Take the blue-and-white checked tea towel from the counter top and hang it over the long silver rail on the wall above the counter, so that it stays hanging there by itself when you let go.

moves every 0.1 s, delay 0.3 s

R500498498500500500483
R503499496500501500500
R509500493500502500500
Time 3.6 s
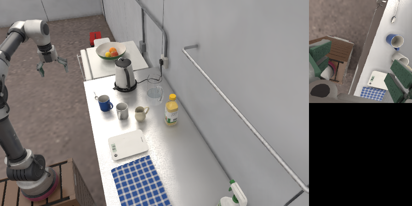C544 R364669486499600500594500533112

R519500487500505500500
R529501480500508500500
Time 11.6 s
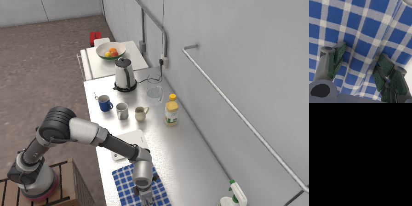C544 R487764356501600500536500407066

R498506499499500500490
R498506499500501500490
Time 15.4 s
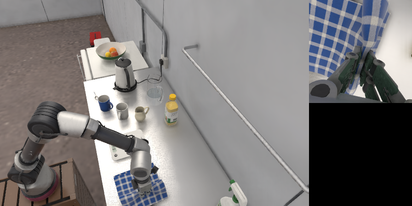C544 R487746357503600498540497408010

R502443509497491493500
R502443511497490492500
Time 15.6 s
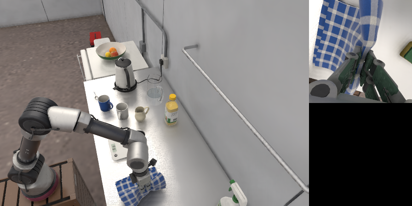C544 R487734358508600496545493411010

R503444515496488491500
R505447519495486490500
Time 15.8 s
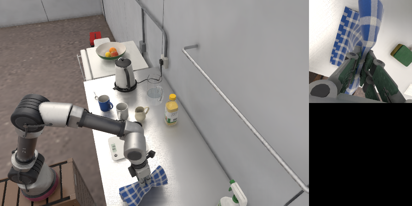C544 R488722360513599495550489414010

R505450522495486488500
R505455524495486488500
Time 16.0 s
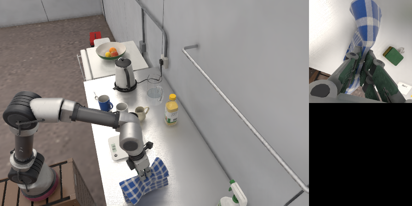C544 R489711363519598494555484418009

R505460525495485488500
R506465526495485488500
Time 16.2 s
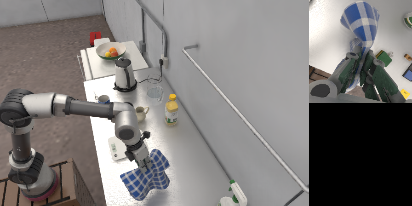C544 R490700367526596492561477424009

R506468527495485488500
R505470527495485488500
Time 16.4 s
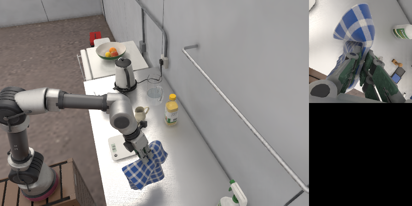C544 R491690372535593492566469432009

R505472527496485488500
R505473528496485488500
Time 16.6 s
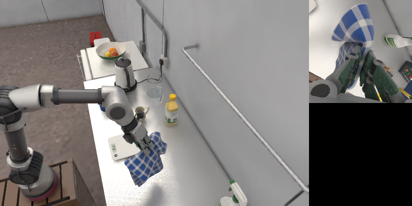C544 R492683377544590492570461441009

R506473528495485488500
R506473528495485488500
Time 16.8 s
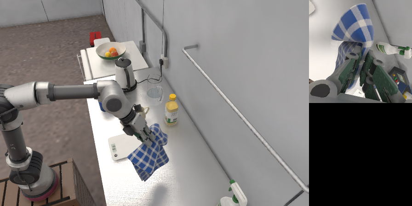C544 R493677383551586493572453450009

R506473528495485488500
R505472527495485488500
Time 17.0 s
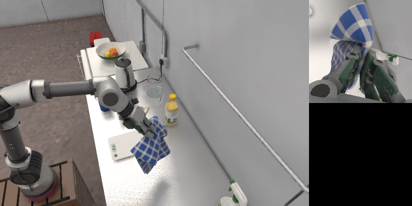C544 R495672389559581497573445459009

R505473528495484488500
R505473528496484488500
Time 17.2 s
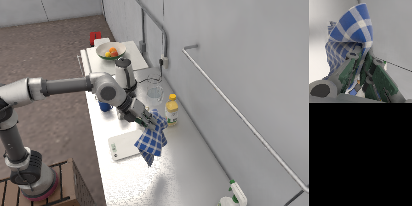C544 R496667396565576500572438469009

R505472528496485488500
R505472527496485488500
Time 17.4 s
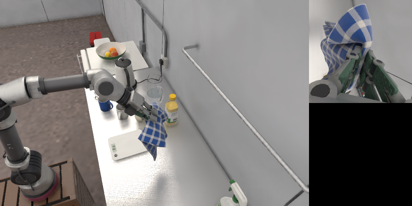C544 R497661402571570504569431480009

R505473527495485488500
R505475525495486489500
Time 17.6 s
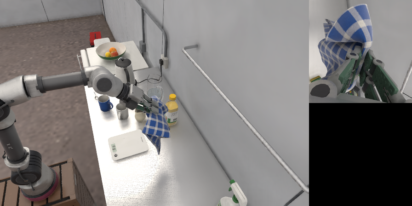C544 R499656408576564510565425490009

R504477522496488490500
R503483516498491492500
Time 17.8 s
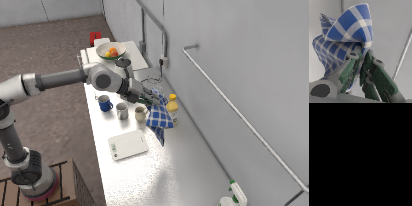C544 R500651414580558516559419499009

R501488510499493495500
R500493504
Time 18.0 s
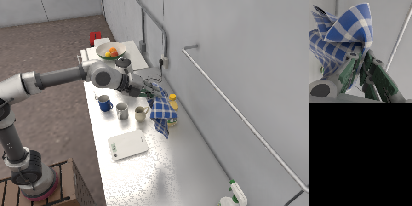C544 R501646420582553522553415508008

hold
R499498499500500499500
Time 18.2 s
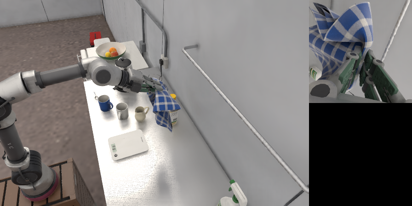C544 R502642424583549526547413513008

hold
hold
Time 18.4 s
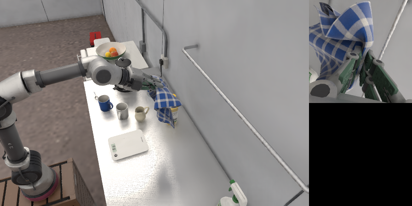C544 R502641425583547529545412515008

hold
hold
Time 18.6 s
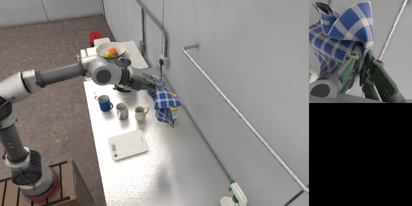C544 R502641425583547529544412515008

R500499497
hold
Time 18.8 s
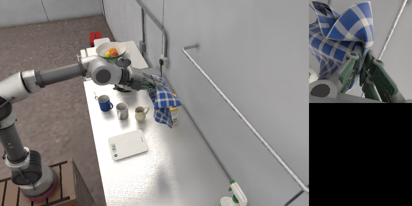C544 R502641425584547529544412515008

R499498497
hold
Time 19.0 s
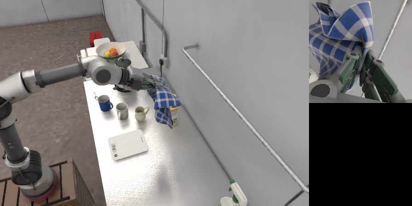C544 R502641425584547529544412515008

hold
hold
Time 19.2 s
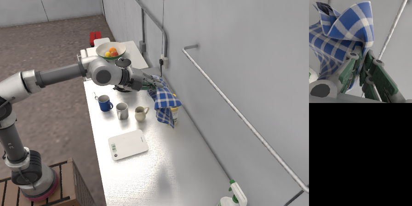C544 R502641425584547529544412515008

hold
hold
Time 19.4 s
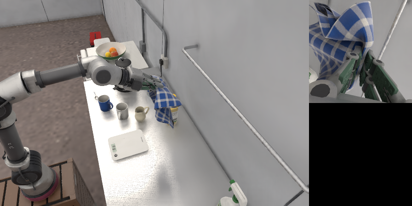C544 R502641425584547529544412515008

hold
hold
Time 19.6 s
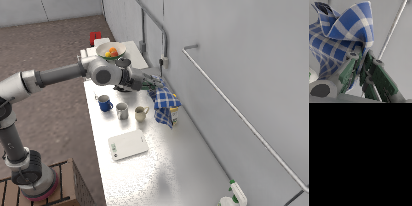C544 R502641425584547529544412515008

hold
hold
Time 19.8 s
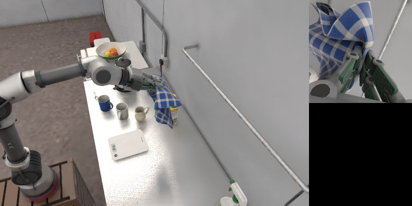C544 R502641425584547529544412515008

hold
hold
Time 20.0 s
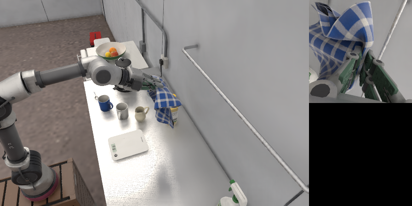C544 R502641425584547529544412515008

hold
hold
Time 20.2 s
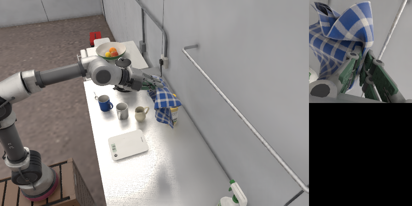C544 R502641425584547529544412515008

hold
hold
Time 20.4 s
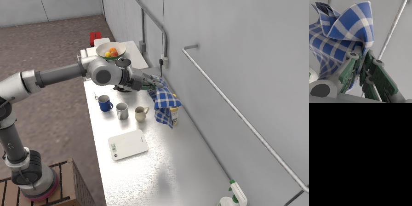C544 R502641425584547529544412515008

hold
hold
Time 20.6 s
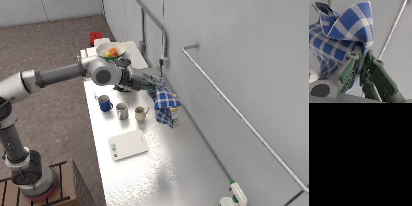C544 R502641425584547529544412515008

hold
hold
hold
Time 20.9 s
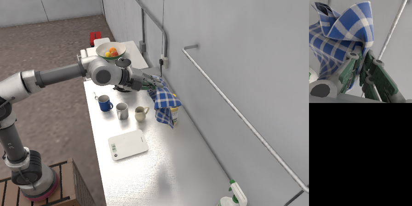C544 R502641425584547529544412515008

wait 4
R503492500
R508484501501500498500
R515472504501500497500
